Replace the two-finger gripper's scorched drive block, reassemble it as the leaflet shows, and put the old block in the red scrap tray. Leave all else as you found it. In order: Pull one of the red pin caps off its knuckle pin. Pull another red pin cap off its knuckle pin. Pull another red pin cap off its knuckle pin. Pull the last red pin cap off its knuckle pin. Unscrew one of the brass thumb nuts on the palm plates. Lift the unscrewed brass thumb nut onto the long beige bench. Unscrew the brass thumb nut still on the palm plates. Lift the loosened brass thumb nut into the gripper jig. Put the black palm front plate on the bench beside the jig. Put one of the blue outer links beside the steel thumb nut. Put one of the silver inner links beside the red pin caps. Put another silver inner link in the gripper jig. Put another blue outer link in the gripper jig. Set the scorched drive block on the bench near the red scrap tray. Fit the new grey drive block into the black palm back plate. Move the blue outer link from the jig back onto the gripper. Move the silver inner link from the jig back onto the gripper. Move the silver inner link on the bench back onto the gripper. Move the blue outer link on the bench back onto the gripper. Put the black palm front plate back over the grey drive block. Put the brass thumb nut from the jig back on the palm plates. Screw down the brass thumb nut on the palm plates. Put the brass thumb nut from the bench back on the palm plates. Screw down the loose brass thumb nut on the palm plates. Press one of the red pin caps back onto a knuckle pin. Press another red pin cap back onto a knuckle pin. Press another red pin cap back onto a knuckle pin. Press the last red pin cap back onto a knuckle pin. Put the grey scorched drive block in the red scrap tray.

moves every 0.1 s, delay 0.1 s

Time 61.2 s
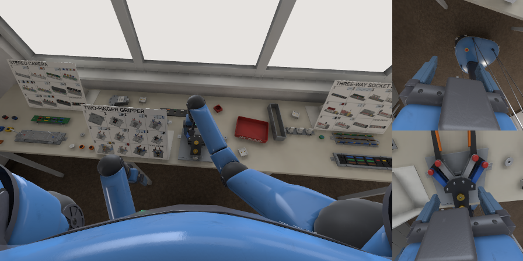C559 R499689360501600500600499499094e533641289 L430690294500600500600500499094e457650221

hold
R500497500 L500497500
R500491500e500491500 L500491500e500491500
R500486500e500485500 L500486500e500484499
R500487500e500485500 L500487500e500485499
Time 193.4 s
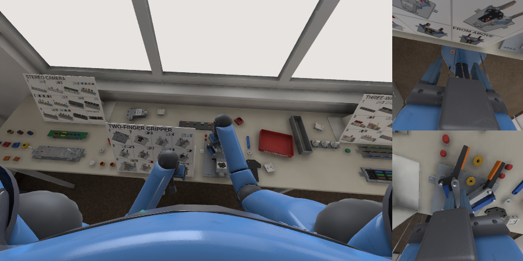C559 R528706349500600500590500544015e548651272 L475702303500600500600500494072e439653232

R500500500
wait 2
R503494501500502500500
R507488503500503499500
R516488506500505499500
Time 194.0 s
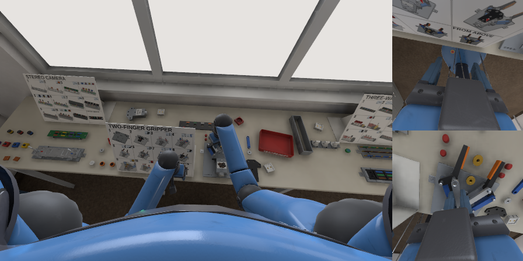C559 R529706349500600500590500543015e548651272 L475702303500600500600500494072e439653232

R525492508500507500500
R535496512500511500500
R543499515500515500500
R547500516500517500500
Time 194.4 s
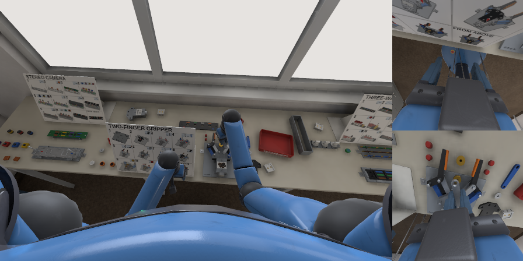C559 R540702353501600500595499533015e551650275 L475702303500600500600500494072e439653232

R548498516501518499500
R545499514501516499500
R540501512500513500500
R530504509500509500500
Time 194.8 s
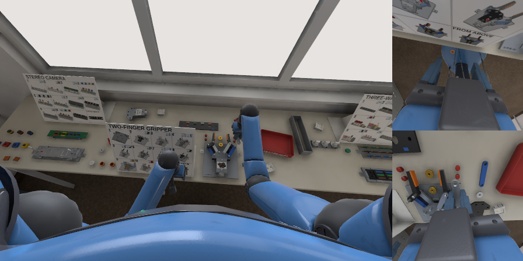C559 R560702360501600501600499507015e556648281 L475702303500600500600500494072e439653232

R521508507500507499500
R512516504500504499500
R505522502500502500500
R501529500
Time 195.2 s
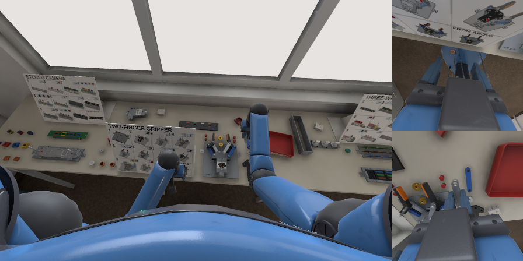C559 R570706364501600500600499496015e559646285 L475702303500600500600500494072e439653232

R500532499
R500528499
R500520500
R500513500
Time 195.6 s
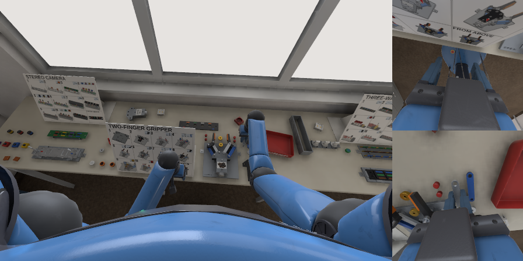C559 R570719363501600499600499495015e560645286 L475702303500600500600500494072e439653232

R500508500501500500514
R499504500501500500507
hold
hold
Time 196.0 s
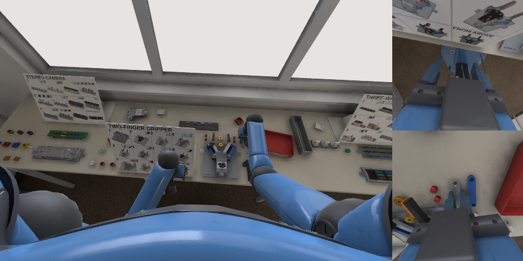C559 R570723364501600500600499495015e560645287 L475702303500600500600500494072e439653232

hold
hold
hold
hold
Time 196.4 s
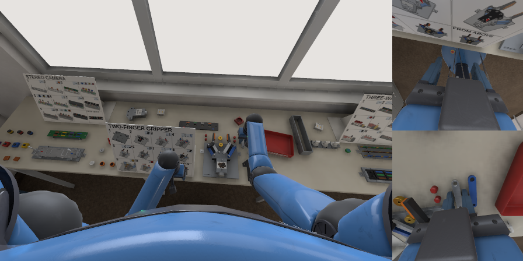C559 R570724363501600500600499495022e560645287 L475702303500600500600500494072e439653232

R500489500
R500479500
R500471501
R500467501
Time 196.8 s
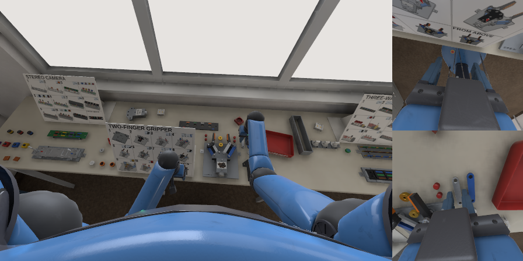C559 R570717364501600501600499495022e560646286 L475702303500600500600500494072e439653232

R499470500499501500500
R496477499499502500500
R491484496500505500500
R485489491500508500500
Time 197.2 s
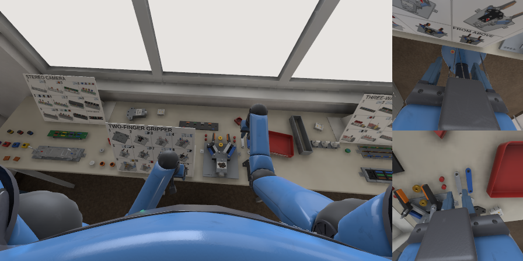C559 R569705364501600501600499493022e559646285 L475702303500600500600500494072e439653232

R478494486500512500500
R471497482500517500500
R465498478499521500500
R463499477499523500500
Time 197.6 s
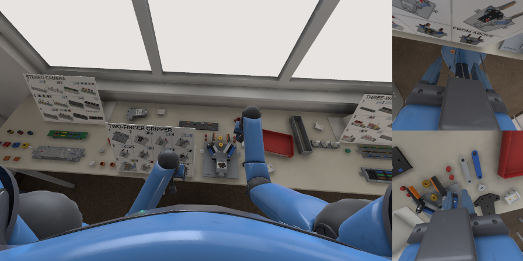C559 R558703357501600500596499471022e556649278 L475702303500600500600500494072e439653232

R467500480500519500500
R474502484500513500500
R483504489500508501500
R490506494500505501500
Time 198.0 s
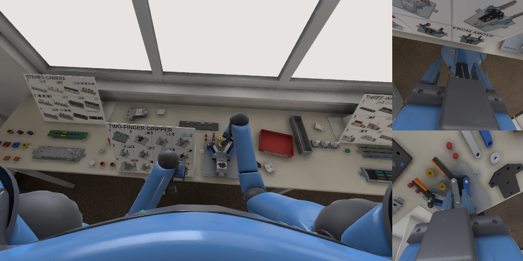C559 R545703348502600500585498448022e552652270 L475702304500600500600500494072e439653232

hold
R499501500
hold
hold
hold
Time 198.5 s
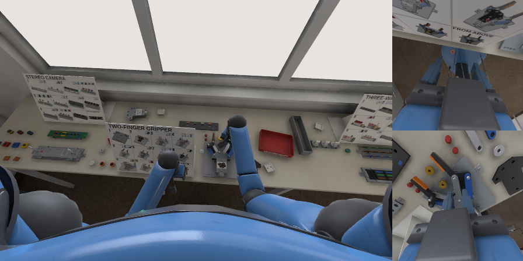C559 R543705347501600500584499445022e552652268 L475702303500600500600500494072e439653232

R499505500
R499511501
R499512500
R500511500
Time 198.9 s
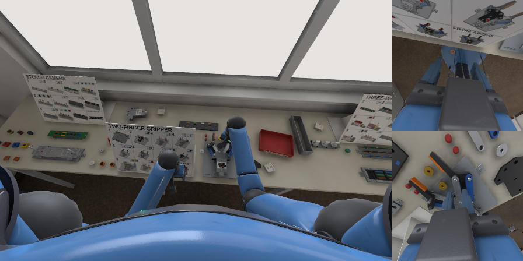C559 R543708347501600500584499445022e552652269 L475702303500600500600500494072e439653232

R500510499
R500508500
hold
hold
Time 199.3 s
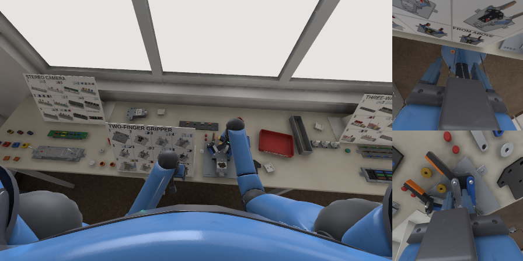C559 R543712347501600500584499445022e552652268 L475702303500600500600500494072e439653232

R500500500500499500487
hold
R500500500500500500500
hold
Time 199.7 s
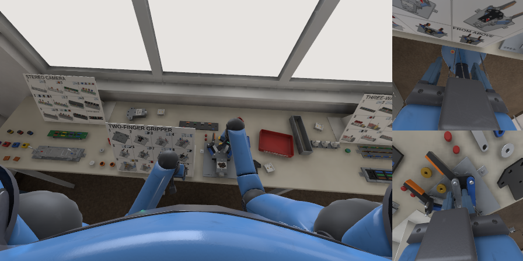C559 R543712347501600500584499446022e552652269 L475702303500600500600500494072e439653232

hold
hold
hold
R500499500500500500494
hold
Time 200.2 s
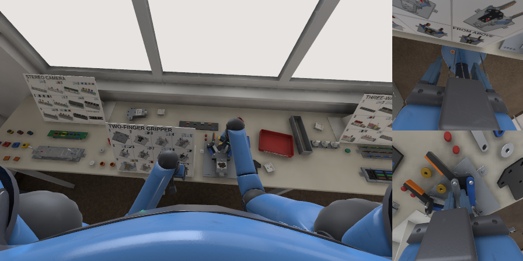C559 R543712347501600500584499446015e552652269 L475702303500600500600500494072e439653232

hold
hold
R499493499
R499487499
R499487500
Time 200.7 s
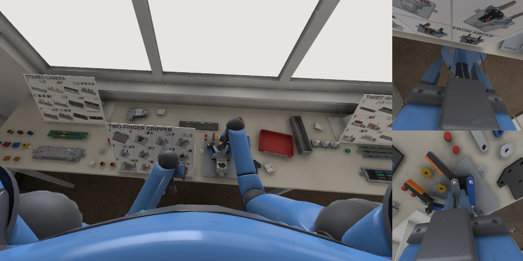C559 R543711347501600500584499446015e552652268 L475702303500600500600500494072e439653232

R499489500
R499493500
hold
hold
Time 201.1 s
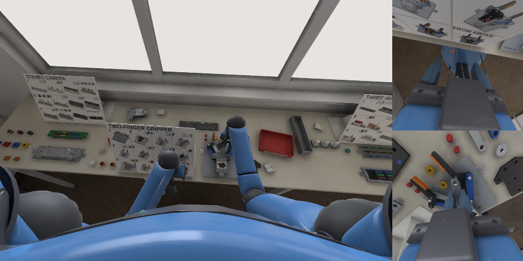C559 R542706347501600500584499446015e552652269 L475702303500600500600500494072e439653232

hold
hold
R502494498500504500500
R504489494500509500500
R506489488500514500500
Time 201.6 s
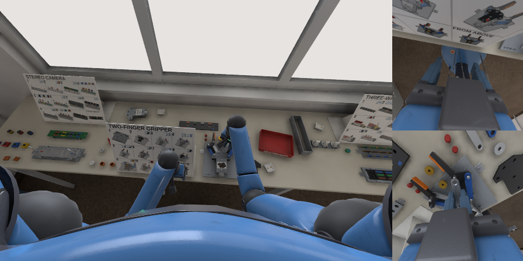C559 R543704347501600500581499442015e552652268 L475702303500600500600500494072e439653232

R508492483500520500500
R512496476500528500500
R515499471500535500500
R516501470500537500500
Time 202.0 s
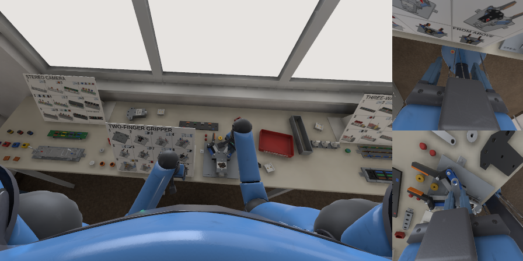C559 R547702338501600500555499417015e553654261 L475702303500600500600500494072e439653232

R516502472500536500500
R514504477500530500500
R511507482499523500500
R507511489499516500500
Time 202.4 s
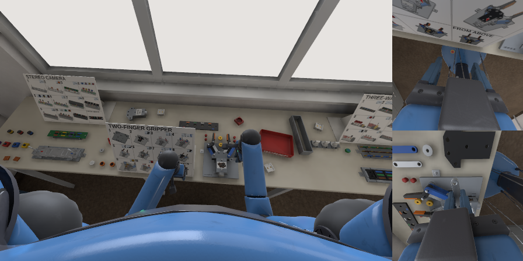C559 R554703327500600500508500400015e554655249 L475702304500600500600500494072e439653232

R503516495500510500500
R501523499500505499500
R500527500
R499524501
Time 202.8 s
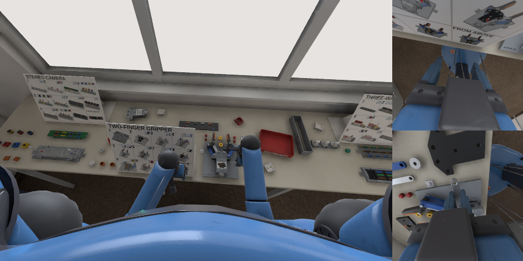C559 R555712325500600499495499400015e555655246 L475702303500600500600500494072e439653232

R500519500
R500513500
R500510500501500501514
R500505500500500501507
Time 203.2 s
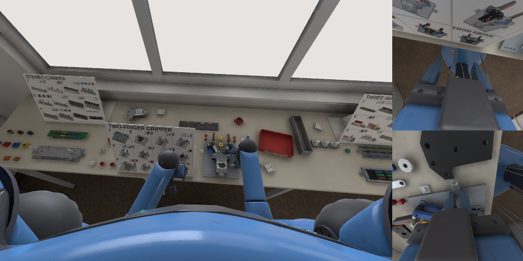C559 R555720325500600499495499400015e555655246 L475702303500600500600500494072e439653232

R500501500500500500500
hold
R500500500
hold
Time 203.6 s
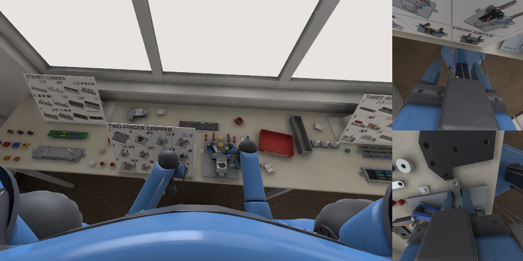C559 R555720325500600499495499400022e555655246 L475702303500600500600500494072e439653232

hold
hold
R501489500
R501478501
R500472501
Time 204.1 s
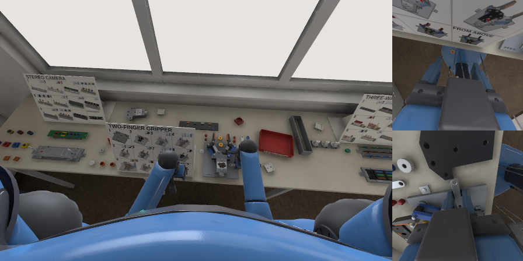C559 R555718325500600499495499400022e555655246 L475702303500600500600500494072e439653232

R500471501
R499475502500495500500
R498481504500489500500
R497487509499481500500
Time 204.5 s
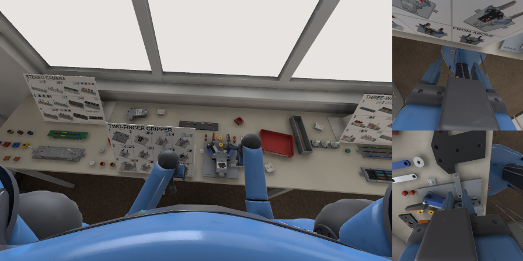C559 R555706326500600500498500400022e555655246 L475702303500600500600500494072e439653232

R495492515499473500500
R493496520500465500500
R491498523500459500500
R491500524500458500500
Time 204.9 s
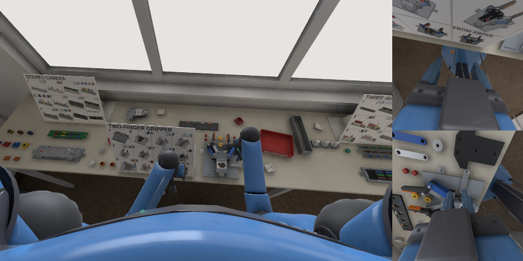C559 R553702332500600499537499407022e554655253 L475702303500600500600500494072e439653232

R492503524500462500500
R494505518500473500500
R496505510500484500500
R499503504501493500500
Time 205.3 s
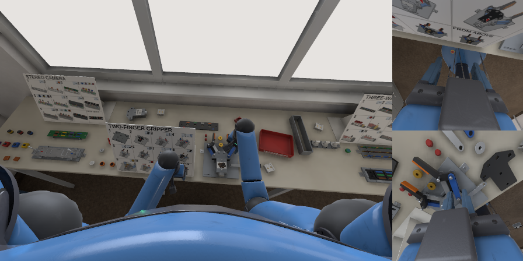C559 R550704341501600499580499440022e554653263 L475702303500600500600500494072e439653232

hold
hold
hold
hold
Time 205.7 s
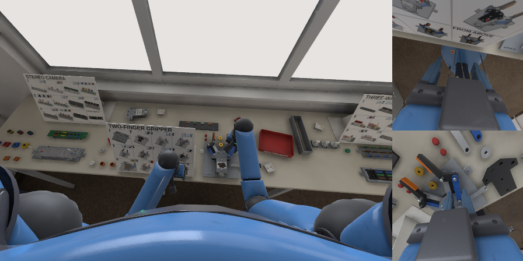C559 R549704342501600500584499445022e554653263 L475702303500600500600500494072e439653232

R500506500
R500512499
R500514499
R500512499
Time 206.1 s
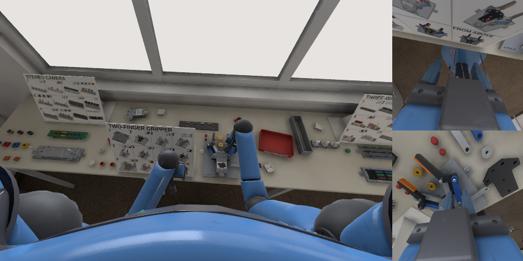C559 R549707342501600500584499445022e554653263 L475702303500600500600500494072e439653232

R499510499
R499508500
hold
hold
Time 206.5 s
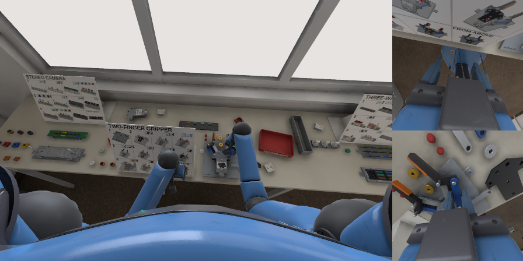C559 R549712342501600500584499445022e554653263 L475702303500600500600500494072e439653232

R500500500500500500487
R500500500
hold
hold
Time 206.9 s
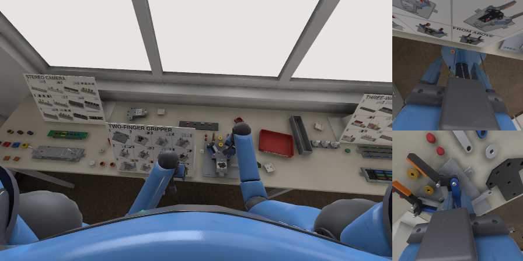C559 R549712342501600500584499445016e554653263 L475702303500600500600500494072e439653232

hold
hold
R500500500500500500494
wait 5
R500493499
R500486499
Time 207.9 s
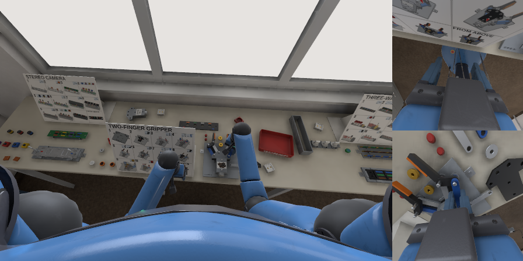C559 R549712342501600500584499445015e554653263 L475702303500600500600500494072e439653232

R500486499
R500489499
R500494500
R500498500
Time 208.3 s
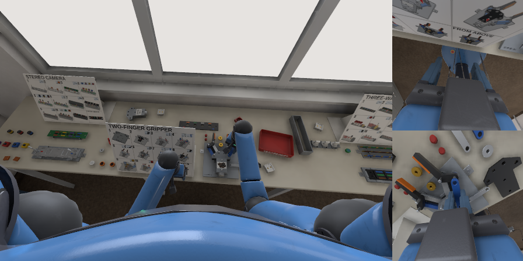C559 R549707342501600500584499445015e554653263 L475702303500600500600500494072e439653232

hold
hold
hold
R501494498500504501500
R501489494500509501500
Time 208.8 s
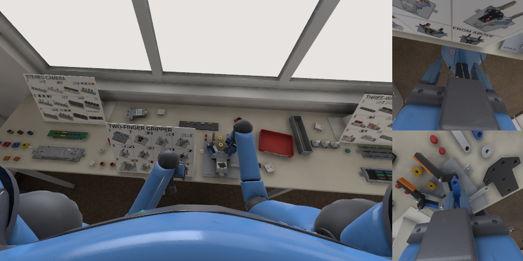C559 R549706342501600500583499445015e554653263 L475702303500600500600500494072e439653232

R502490487500514500500
R504493480499520500500
R504496473499529500500
R504498468500536500500
